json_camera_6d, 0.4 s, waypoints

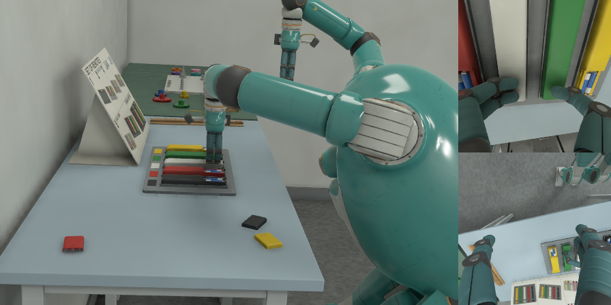R 170 -214 1795, -6 95 29, -12 28 -95, 126, tips 0 -75 146, 12 74 147, -12 74 147. L -47 13 1696, -7 89 44, -5 -45 89, 46, tips 0 33 130, 12 -30 129, -12 -30 129. Base. Camera 537, 6 -96 -29
{"right": {"position": [0.170, -0.214, 1.795], "rotation": [0.991, 0.091, -0.098, -0.120, 0.284, -0.951], "gripper": 0.126, "thumb": [0.000, -0.075, 0.146], "index": [0.012, 0.074, 0.147], "middle": [-0.012, 0.074, 0.147]}, "left": {"position": [-0.047, 0.013, 1.696], "rotation": [-0.996, -0.039, -0.076, -0.050, -0.445, 0.894], "gripper": 0.046, "thumb": [0.000, 0.033, 0.130], "index": [0.012, -0.030, 0.129], "middle": [-0.012, -0.030, 0.129]}, "base": [0.000, 0.000, 0.000]}

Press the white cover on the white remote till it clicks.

{"right": {"position": [0.169, -0.214, 1.796], "rotation": [0.991, 0.090, -0.098, -0.120, 0.283, -0.951], "gripper": 0.126, "thumb": [0.000, -0.075, 0.146], "index": [0.012, 0.074, 0.147], "middle": [-0.012, 0.074, 0.147]}, "left": {"position": [-0.049, -0.007, 1.682], "rotation": [-0.994, -0.030, -0.104, -0.079, -0.454, 0.887], "gripper": 0.049, "thumb": [0.000, 0.033, 0.130], "index": [0.012, -0.033, 0.132], "middle": [-0.012, -0.033, 0.132]}, "base": [0.000, 0.000, 0.000]}
